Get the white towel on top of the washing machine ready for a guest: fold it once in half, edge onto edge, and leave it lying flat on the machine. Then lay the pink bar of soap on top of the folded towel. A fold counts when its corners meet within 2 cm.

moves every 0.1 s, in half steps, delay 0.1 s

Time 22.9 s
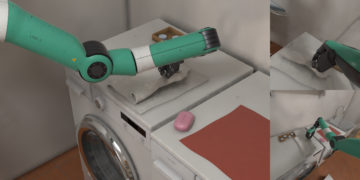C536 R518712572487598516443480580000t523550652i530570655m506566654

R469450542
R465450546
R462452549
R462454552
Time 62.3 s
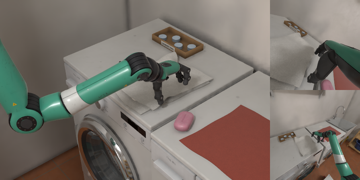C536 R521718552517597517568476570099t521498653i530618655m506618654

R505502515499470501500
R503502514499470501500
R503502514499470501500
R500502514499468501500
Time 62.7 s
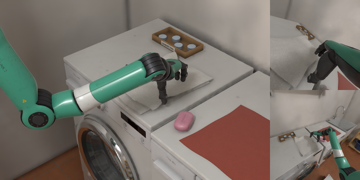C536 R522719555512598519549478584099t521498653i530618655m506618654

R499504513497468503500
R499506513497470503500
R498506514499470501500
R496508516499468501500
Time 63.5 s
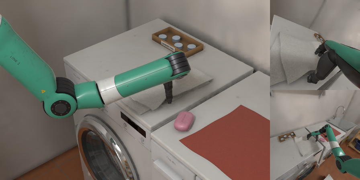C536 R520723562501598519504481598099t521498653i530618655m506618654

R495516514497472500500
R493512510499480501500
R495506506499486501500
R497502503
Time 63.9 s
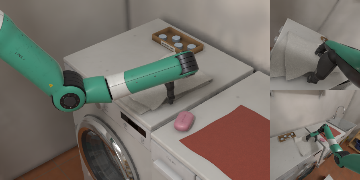C536 R518726565497598517486482597099t521498653i530618655m506618654

R500500503500498500500
hold
R500500500
hold
R499500504
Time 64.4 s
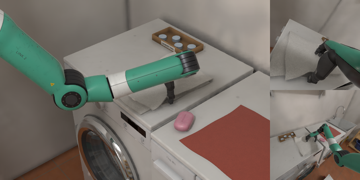C536 R518726565497598517484483597099t521498653i530618655m506618654

R496498510
R493496510
R492496509504500501500t500504500i500498500m500497500
R494496503511500502500i500499500m500499500
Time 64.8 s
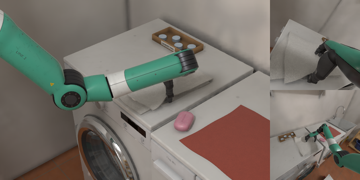C536 R517726567497598517484482597099t521498653i530618655m506618654

R497494494517500502500t500512501i500494501m500496500
R498492487521500504500t500504500i500497500m500495500
R498492487524500503500t500504500i500495499m500493500
R500494486526500505500t500502499i500492499
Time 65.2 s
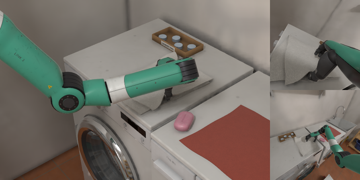C536 R516724566495595531484469594086t521507653i530613655m506613654

R498496487527500506500t500506500i500489500m500493500
R498498487528500505500t500504500i500494500m500490500
R497498489527500503500t500507500i500495500m500493500
R497498492526500505500t500509500i500495500m500495500
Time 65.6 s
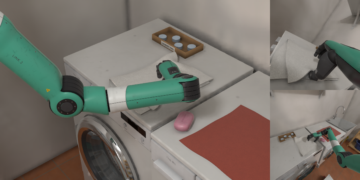C536 R516723564492586550486449585070t521512653i529603655m506602654

R498500493526500505500t500506500i500495500m500495500
R498500493524500503500t500503500i500495500m500495500
R497500494521500504500t500503500i500495500m500495500
R496500499519500504500t500503500i500496500m500496500
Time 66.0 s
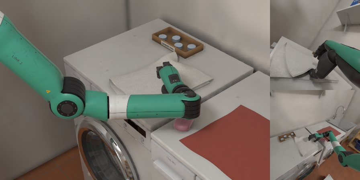C536 R515722563489575566488433574057t521519653i529596655m506596655

R496500502514500502500t500504500
R497500500507500501500t500506499i500496499m500498499
Rt500501500i500499500m500499500
hold
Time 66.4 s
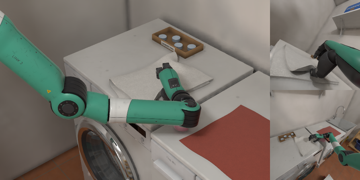C536 R514722563488568572489427567048t521524653i529592654m506593654

hold
hold
Rm500501500
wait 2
R496500493500504500500t500502500i500499500m500499500
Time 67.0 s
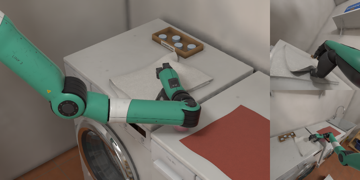C536 R514722563488569572489427568050t521523653i529593655m506593654

R490500485500508500500t501507499i500496499m500497499
R482502478t500501500i500499500m500499500
R479504475t500508499i500495499m500497499
R476502472t500500501i501499501m500499501
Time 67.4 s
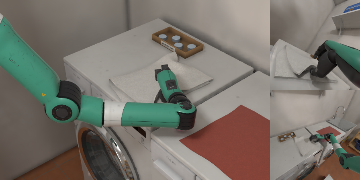C536 R512722560491569572491427568044t522527653i529590654m506592654

R475500471t500501500i500499500
R478500471t501509498i500494499m500496499
R479500472t499500500i500499500m500499500
R481500479t500507499i500495499m500497499
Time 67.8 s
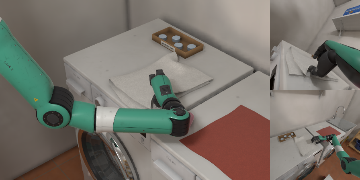C536 R507722554491569572491427568037t522530653i530587654m506589654

R484500485t500496501i500501501m500499501
R491500492t500503500i500498500m500499500
Rt500496501i500502501
R500500500
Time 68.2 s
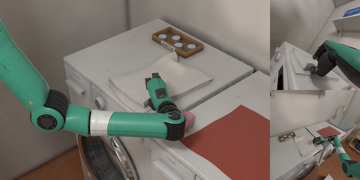C536 R504722550491569572491427568034t522532653i530585654m506587654

hold
Ri500501500
Rt500499500
hold
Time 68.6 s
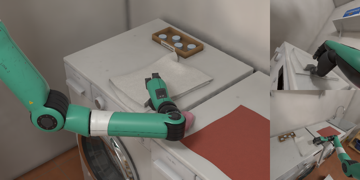C536 R504722550490569572491427568037t521530653i530586655m506587654

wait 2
R498502496t500503500i500497500m500498500
R497504492t500505500i500495500m500493500
R495506490t500505500i500495500m500494500
R497506492t500506500i500493500m500494500
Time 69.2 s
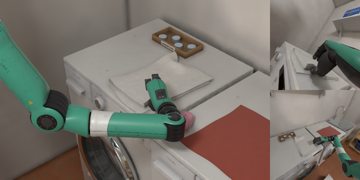C536 R504723549491569572491427568032t521532653i530584655m506584654

R498504493t500510500m500496500
R498502493t500504500i500494500m500496500
R498502493t500504500i500494500m500496500
R498504493t500504500i500494500m500496500
